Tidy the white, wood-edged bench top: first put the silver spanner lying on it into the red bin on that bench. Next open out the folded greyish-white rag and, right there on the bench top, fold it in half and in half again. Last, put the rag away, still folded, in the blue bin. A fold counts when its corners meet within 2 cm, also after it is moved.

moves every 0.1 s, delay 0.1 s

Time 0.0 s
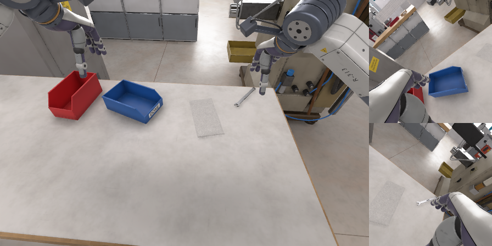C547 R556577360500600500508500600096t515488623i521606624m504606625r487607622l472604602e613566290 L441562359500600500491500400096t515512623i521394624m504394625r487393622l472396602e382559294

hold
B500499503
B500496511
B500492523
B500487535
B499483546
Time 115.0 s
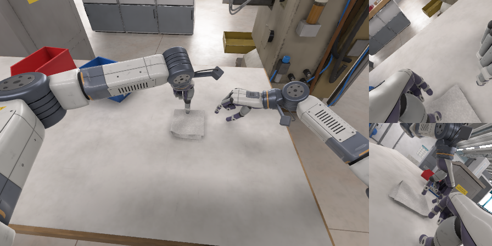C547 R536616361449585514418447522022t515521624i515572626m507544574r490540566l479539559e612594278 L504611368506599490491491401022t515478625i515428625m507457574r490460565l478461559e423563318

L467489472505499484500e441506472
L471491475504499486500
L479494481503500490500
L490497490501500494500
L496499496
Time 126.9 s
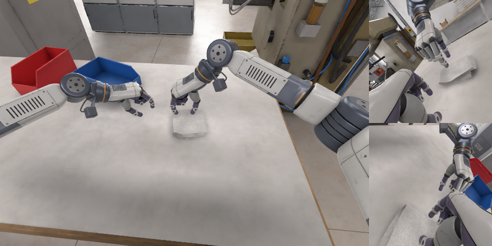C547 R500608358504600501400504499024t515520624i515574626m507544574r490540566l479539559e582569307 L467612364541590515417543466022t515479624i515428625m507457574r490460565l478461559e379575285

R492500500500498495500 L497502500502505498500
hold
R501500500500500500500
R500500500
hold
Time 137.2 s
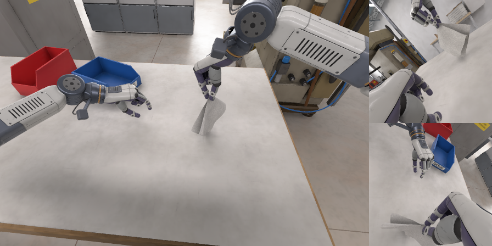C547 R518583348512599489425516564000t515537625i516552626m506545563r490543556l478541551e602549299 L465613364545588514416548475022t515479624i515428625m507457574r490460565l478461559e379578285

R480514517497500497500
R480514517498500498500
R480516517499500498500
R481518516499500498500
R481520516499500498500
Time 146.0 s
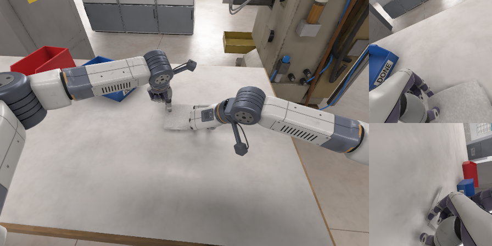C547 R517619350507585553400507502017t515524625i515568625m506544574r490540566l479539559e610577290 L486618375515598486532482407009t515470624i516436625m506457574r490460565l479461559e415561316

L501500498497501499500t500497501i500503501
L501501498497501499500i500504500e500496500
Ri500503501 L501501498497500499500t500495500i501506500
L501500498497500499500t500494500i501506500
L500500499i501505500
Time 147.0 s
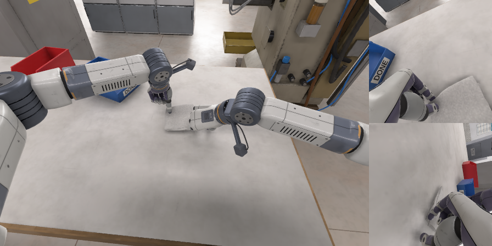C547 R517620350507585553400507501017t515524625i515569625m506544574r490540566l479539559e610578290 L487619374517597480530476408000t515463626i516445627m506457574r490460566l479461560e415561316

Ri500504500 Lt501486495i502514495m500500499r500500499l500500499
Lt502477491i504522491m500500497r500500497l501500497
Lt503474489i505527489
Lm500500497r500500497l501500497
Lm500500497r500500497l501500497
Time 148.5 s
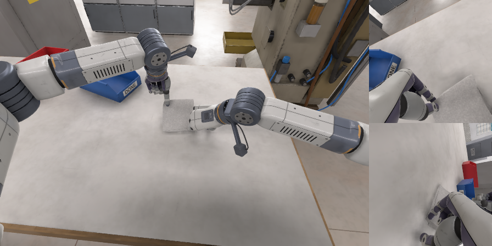C547 R517620350507585553400507501017t515524625i515570625m506544574r490540566l479539559e610578290 L486606370513596476524473407000t515462626i516447626m506456563r490459557l479459552e414556316

L503484488502505504500
L504486487502506504500l500499500
L506486486502506504500r500499499
L506487485503506504500e499488499
Ri501500501 L506489485504506504500
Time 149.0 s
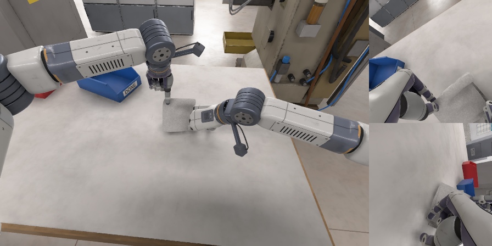C547 R517620350507585553400507501017t515524625i515570625m506544574r490540566l479539559e610578290 L488598363503598479516479404000t515462626i516447626m506455563r490457556l478458551e413551316

L505490487504506504500
L505493490502504503500
L504495494501503502500
L502498497
hold
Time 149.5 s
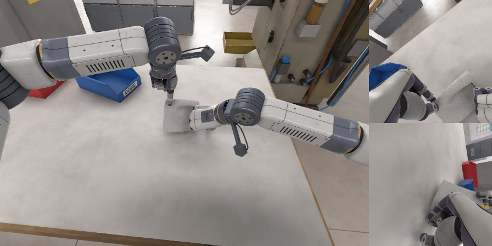C547 R516620350506585553400507501017t515524625i515570626m506544574r490540566l479539559e610578290 L490595358497599484509484402000t515462626i516447626m506455563r490457556l478458551e414547316

hold
Ri500500499
hold
L500500501501500500500
hold
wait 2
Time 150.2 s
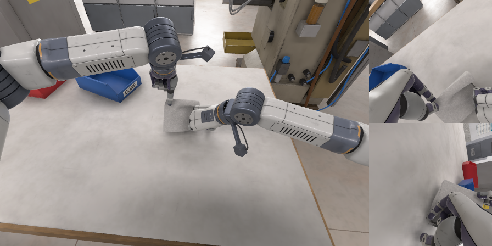C547 R516620350506585553400507501017t515524625i515570625m506544574r490540566l479539559e610578290 L490594358497599485509485402000t515462626i516447626m506455563r490457556l478458551e414547316

Ri501499501
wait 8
Lt501479492i503519492
Ri501499500 Lt501483494i503516494
Lt500486495i501513495
Ri500499499 Lt500488496i499511496
Lt500489497i500509497m500500501r500500501
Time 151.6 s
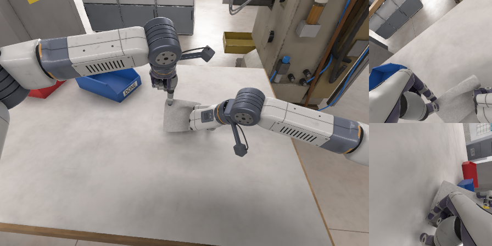C547 R516620350506585553400507501017t515524625i515569626m506544574r490540566l479539559e610578290 L490594358497599485509485402000t515462626i517446626m506455563r490457556l478458551e414547316

Lt500490497i501509497m500500502r500501502l501501502
Ri501499500 L500500500t500491497i501508497m500501503r500501503
Li501508498m500501503r500501503l501501503
Lt501492498i501507498m500501503r500501503
Lm500500503l500501502
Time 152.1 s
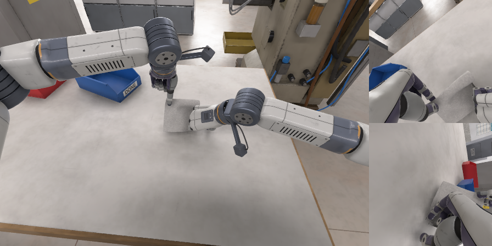C547 R516620350506585553400507501017t515524625i515569625m506544574r490540566l479539559e610578290 L490594357497599485509485402000t514462625i516445626m506456566r490458559l479459554e414547316

Lr500500502l500501502
Lt501492498m500500502
Li501507498
Lr500501501
Lt501493498m500500501
Ll500500501
Ri500499501
hold
Ri501499501
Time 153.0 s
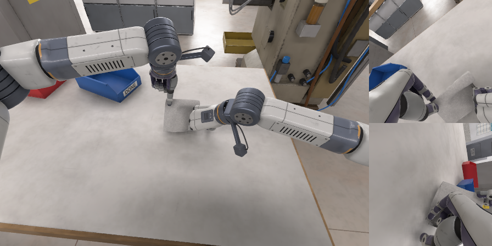C547 R516620350506585553400507501017t515524625i515569626m506544574r490540566l479539559e610578290 L490594358497599485509485402000t515463626i516446626m506457570r490460562l478460557e414547316

Lr500500501l501500500
hold
Ri501500500
hold
Lt501488497i502510497m500500501
Ri500500499 Lt502481494i503518494m500500499r500499498l500500499
Lt503474490i505524490m500500497r500500497l500500498
Lt503473489i505525489
Lm500500497r499500497l501499498
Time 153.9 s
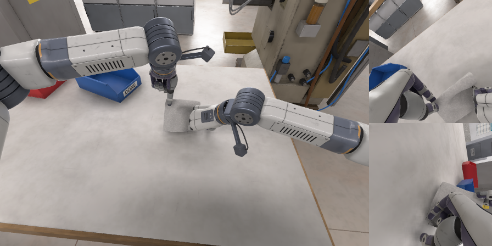C547 R516620350506585553400507501017t515524625i515569625m506544574r490540566l479539559e610578290 L490594357497599485509485402000t515462626i516447626m506456569r490459562l479460556e414547316

R501502500 Lm500500497l501499498
R502501500 Lm500500497r500499497l500499498
R502499499 L501499500m500500497l500500498
R502497499 L502498500m500499498r500499498l500500498
R502496498 L502498500l500499498
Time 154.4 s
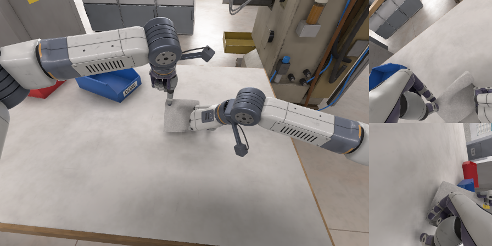C547 R517620350507585553400507501017t515524625i515569625m506544574r490540566l479539559e610578289 L490594357497599484509485402000t515462626i516447626m506456565r490459558l479459553e414547316

R504495497 L503497500500500498500m500499499r499499499
R507494496 L504494499501500495500
R511495495 L505490497502500491500r500499499
R516496493 L506487496503500486500
R518496491 L507485496504500483500
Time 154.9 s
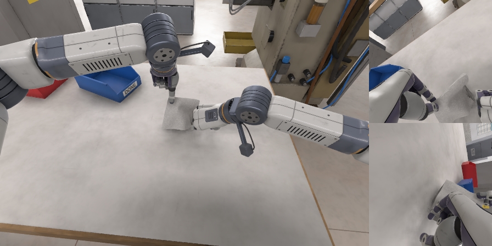C547 R520618348507585553400507502017t515524625i515569625m506544574r490540566l479539559e613576287 L492592357503599486508486401000t515462626i516447626m506455563r490458556l478458551e412547315

R519496492 L507484496505500482500
R516497494 L506484496505499481500e479506489
R514498497 L504484496504499481500
R510499499 L501483497504499482500
R507500501 L500483497504499482500
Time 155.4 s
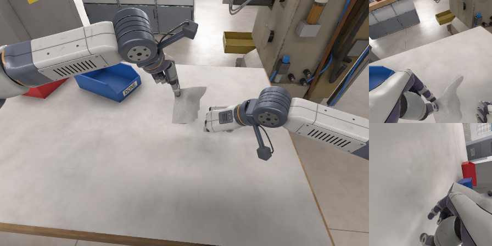C547 R529616344507585553400507501017t515524625i515569625m506544574r490540566l479539559e620574281 L497583355535594494505491401000t515462626i516447626m506455563r490457556l478458551e402550310

R504500502 L500486497504499484500
R503500502 L500490498503499488500
R503500501 L500494498501500493500
L500497499500500497500
hold
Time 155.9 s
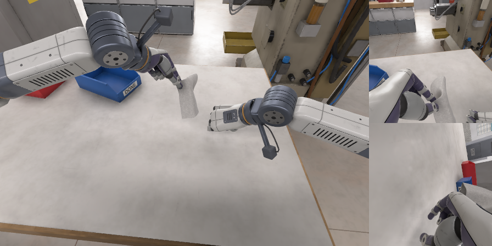C547 R531615345507585553400507501017t515524625i515569625m506544574r490540566l479539559e622574279 L498576354556583499505495400000t515462626i516447626m506455563r490457556l478458551e394555305

hold
hold
hold
hold
hold
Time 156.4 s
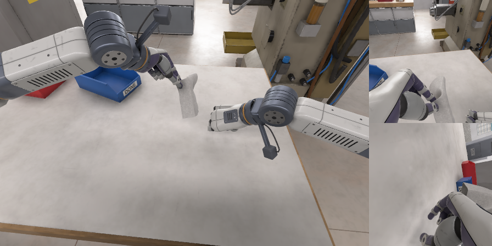C547 R531616345507585552400507501017t515524625i515569625m506544574r490540566l479539559e622574279 L498576354557582499505495400000t515462626i516447626m506455563r490457556l478458551e394555305

hold
hold
hold
hold
hold
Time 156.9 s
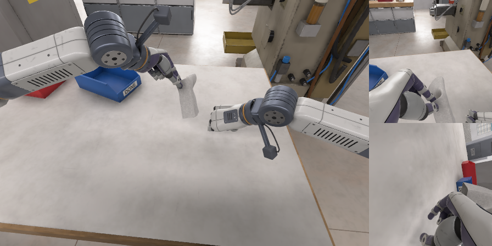C547 R531616345507585552400507501017t515524625i515569625m506544574r490540566l479539559e622574279 L498576354557582499505495400000t515462626i516447626m506455563r490457556l478458551e394555305

hold
hold
hold
hold
hold
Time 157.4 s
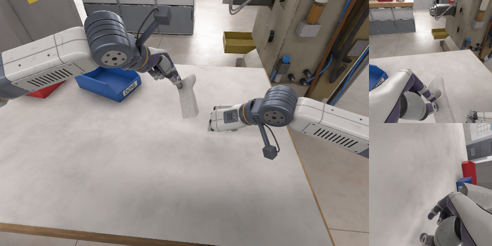C547 R531616345507585552400507501017t515524625i515569625m506544574r490540566l479539559e622574279 L498576354557582499505495400000t515462626i516447626m506455563r490457556l478458551e394555305

hold
hold
hold
hold
hold
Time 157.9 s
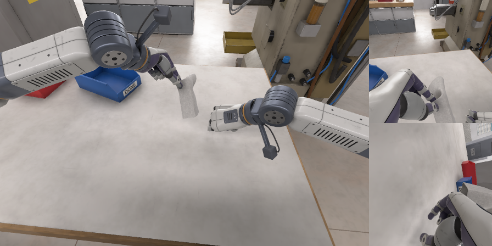C547 R531616345507585552400507501017t515524625i515569625m506544574r490540566l479539559e622574279 L498576354557582499505495400000t515462626i516447626m506455563r490457556l478458551e394555305

hold
hold
hold
hold
L499500501501500503500
L499499501501501506500
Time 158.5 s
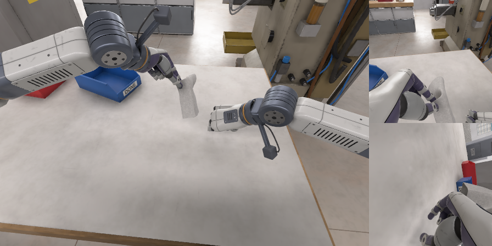C547 R531616345507585552400507501017t515524625i515569625m506544574r490540566l479539559e622574279 L497576354556583499505495400000t515462626i516447626m506455563r490457556l478458551e394555305

L498498501501502511500
L496498501501503515500
L495498501502504517500
L496498501502504518500
L496499501502503519500e515480508
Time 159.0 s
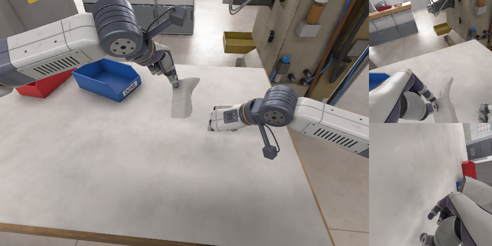C547 R531616345507585552400507502017t515524625i515569625m506544574r490540566l479539559e622574279 L495575355536593499501499400000t515462626i516447626m506455563r490457556l478458551e398550308

L496499502502503519500
L495498501502504519500
L495499501501504519500
L495499501501503518500
L496500501502503518500
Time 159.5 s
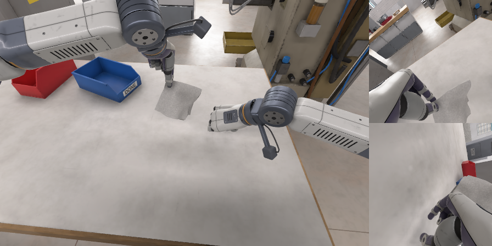C547 R531616345507585552400507502017t515524625i515569625m506544574r490540566l479539559e622574279 L491575355502600501494501400000t515462626i516447626m506455563r490457556l478458551e407541311

L496500501502504519500
L496500501502504519500
L496500501502504518500e517485503
L495500501502504518500
L495500501502503518500
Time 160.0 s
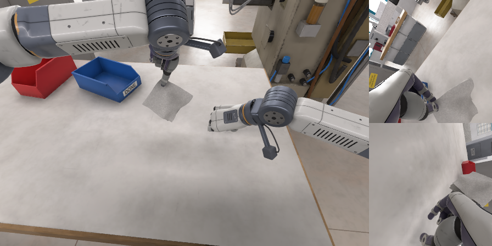C547 R531616345507585552400507502017t515524625i515569625m506544574r490540566l479539559e622574279 L487575356469595506487502401000t515462626i516447626m506455563r490457556l478458551e416534314

L496500501502503517500
L497500501501502513500
L498500500500502508500
L499500500500501504500
hold
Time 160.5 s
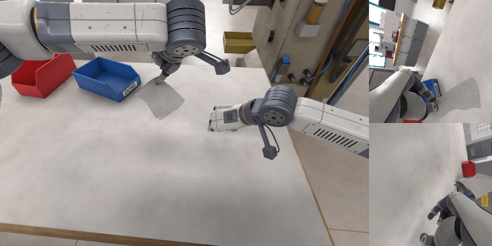C547 R531616345507585552400507501017t515524625i515569625m506544574r490540566l479539559e622574279 L485575356449585509482500402000t515462626i516447626m506455563r490457556l478458551e422530315

hold
hold
hold
hold
hold
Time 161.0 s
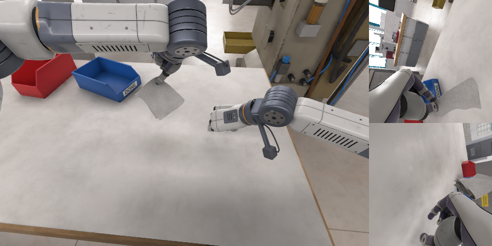C547 R531616345507585552400507501017t515524625i515569625m506544574r490540566l479539559e622574279 L485575357448585509482500402000t515462626i516447626m506455563r490457556l478458551e423530315

hold
hold
hold
hold
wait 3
L498501496
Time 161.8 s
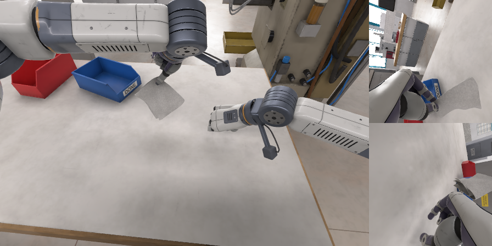C547 R531616345507585552400507501017t515524625i515569625m506544574r490540566l479539559e622574279 L485575357448585509482500402000t515462626i516447626m506455563r490457556l478458551e423530315

L496502491
L493502485e491493495
L490503480e490484491
L489503477e488481489
L489504475500500499500e489483489
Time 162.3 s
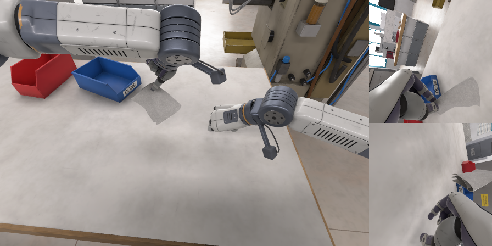C547 R531616345507585552400507501017t515524625i515569625m506544574r490540566l479539559e622574279 L481576350448585510482500402000t515462626i516447626m506455563r490457556l478458551e420527313

L490506479499499499500e490490492
L492509487497499499500
L495514499495498499500
L498517509494497499500
L500517518494497499500
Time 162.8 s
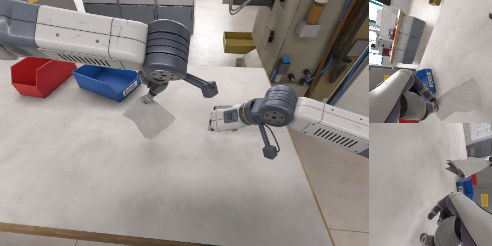C547 R531615345507585552400507501017t515524625i515569625m506544574r490540566l479539559e622574279 L477581343450586505484496401000t515462626i516447626m506455563r490457556l478458551e415524310

L502517523495497499500
L502515527496498499500
L502514528497498499500
L502515528497499499500e508509506
L503517527497499499500e509509506
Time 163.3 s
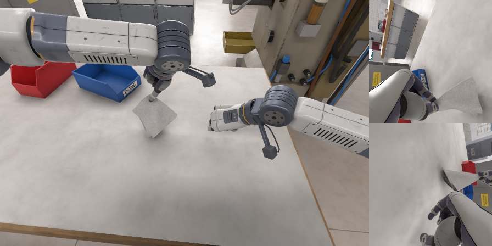C547 R531615345507585552400507502017t515524625i515569625m506544574r490540566l479539559e622574279 L478589355451587495489488401000t515462626i516447626m506455563r490457556l478458551e418530314

L503519527498499499500
L502520526498499499500
L502521525498499499500e509519507
L502521525498499499500
L502522524
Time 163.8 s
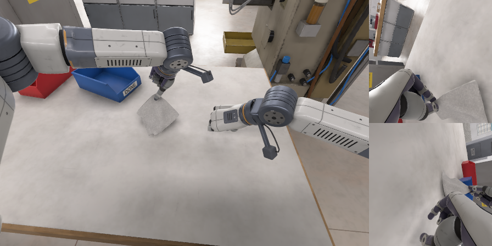C547 R531616345507585552400507502017t515524625i515569625m506544574r490540566l479539559e622574279 L480599369453587489491483402000t515462626i516447626m506455563r490457556l478458551e424537317

L502520522499499499500
L502520520498499499500
L501519519498499499500
L501518518498499500500
L502517517498499500500
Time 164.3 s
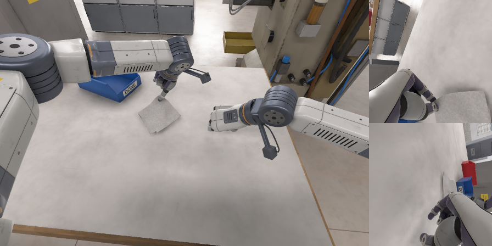C547 R531616345507585552400507502017t515524625i515569625m506544574r490540566l479539559e622574279 L481610380454587485493479402000t515462626i516447626m506455563r490457556l478458551e430546320

L502515515498499499500
L501513512
L500510510499499499500
L500509508
L501506506499500500500
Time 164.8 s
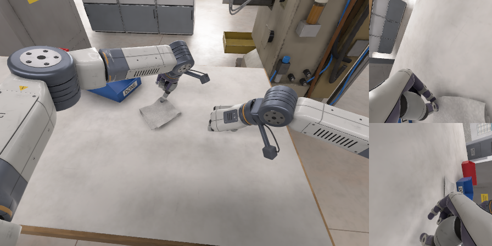C547 R531616345507585552400507501017t515524625i515569625m506544574r490540566l479539559e622574279 L481617387455587481494476403000t515462626i516447626m506455563r490457556l478458551e437551321

L501504504499500500500
hold
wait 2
Lt503477491i504522491r500500501l500500501
L500500501t502490495i502508496m500501505r500501504l500500503
L500500503t500505498i499493499m500502508r500502508l501502506
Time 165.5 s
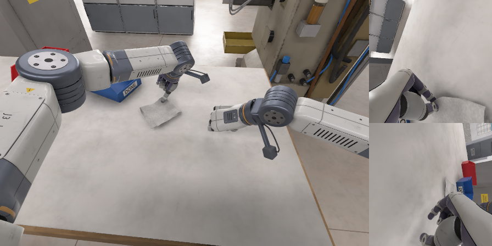C547 R531616345507585552400507501017t515524625i515569625m506544574r490540566l479539559e622574279 L482618388455587480494475403000t515462626i516447626m506455563r490457556l478458551e439553322

L500500503t500510499i498484500m500500506r500501506l501502507
L500500503t500512500i498486499m500499504r500500502
L500499503t500508500i499492500m500500502r500500502l500501503
L500497503t500503500i500499500m500500502
L500495503i500501500m500500502r500500502
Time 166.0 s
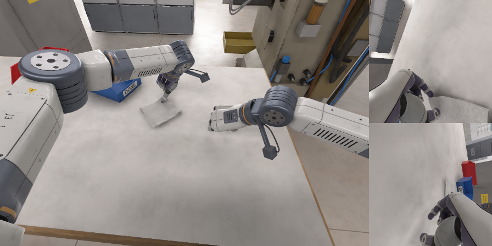C547 R531616345507585552400507501017t515524625i515569625m506544574r490540566l479539559e622574279 L482618389455587480494475403014t515473624i515432625m506456571r490459563l479461559e440553322

L500490503t500499500m500500502r500500502
L500485502t500505500i500495500r500501501
L499482498501497498500t500515500i500485500r500501501e495487499
L496482494503494495500
L492484488506489490500
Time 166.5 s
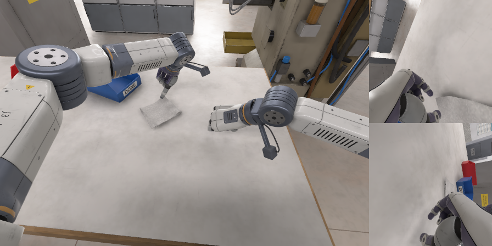C547 R531616345507585552400507501017t515524625i515569625m506544574r490540566l479539559e622574279 L482613390456588480495476403023t515479624i515427626m506456574r490460566l478461560e440550322

L490487482508485487500i500497500
R499500500 L488489478508482485500
L489491476509481484500
L490494475510481485500
L491498475510480486500e467501488
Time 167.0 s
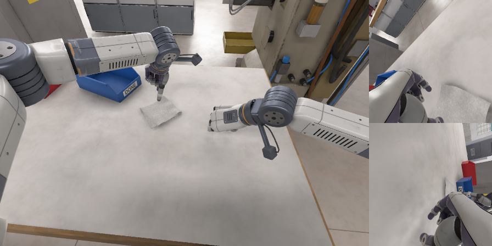C547 R531616345507585552400507501017t515524625i515569625m506544574r490540566l479539559e622574279 L478606381483597485518488402037t515488624i515418625m506456574r490460566l478461560e421547318

L492502475510479487500e473502489
L493505475510478488500
L494506476510479489500
L495506478510481490500
L496506483508485492500
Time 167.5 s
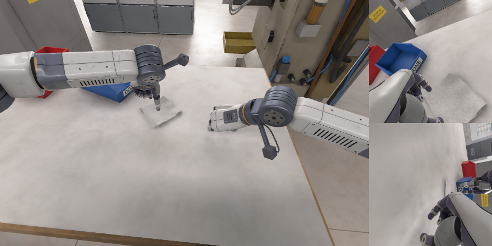C547 R531616345507585552400507501017t515524625i515569625m506544574r490540566l479539559e622574279 L475607369508600503551498414037t515488624i515418625m506456574r490460566l478461560e407549313

L498504488505490495500
L499502494502495498500
L500500499500498499500
hold
L500500500
